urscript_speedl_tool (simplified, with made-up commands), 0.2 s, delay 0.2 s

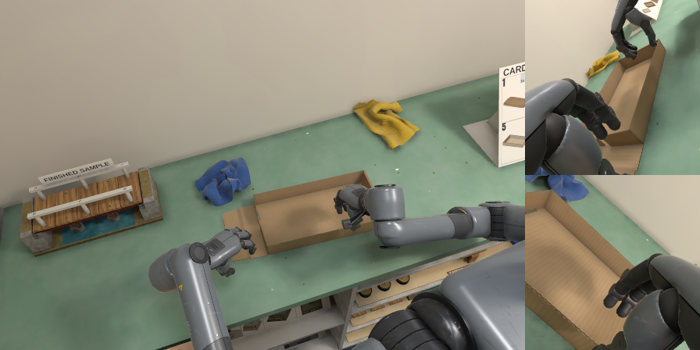R 161 935 611, 0 100 0, -34 0 94, 42, tips 16 17 124, 26 76 125, 6 76 125, -15 76 121. L -118 915 488, 20 96 21, -64 29 -71, 51, tips 17 -13 123, 27 -80 125, 6 -80 124, -16 -80 121. Camera 1027, -5 77 63, 100 7 0

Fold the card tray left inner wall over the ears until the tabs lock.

right: speedl(in_tool([0.015, -0.001, 0.000, 0.00, 0.00, 0.17]), a=5)
right: rq_move(142)
right: set_thumb([0.000, 0.000, 0.000])
right: set_index([0.000, 0.000, 0.000])
right: set_middle([0.000, 0.000, 0.000])
right: set_ring([0.000, 0.000, 0.000])
left: speedl(in_tool([0.010, 0.024, -0.009, 0.06, 0.02, 0.10]), a=5)
left: rq_move(121)
left: set_thumb([0.000, 0.000, 0.000])
left: set_index([0.000, 0.000, 0.000])
left: set_middle([0.000, 0.000, 0.000])
left: set_ring([0.000, 0.000, 0.000])
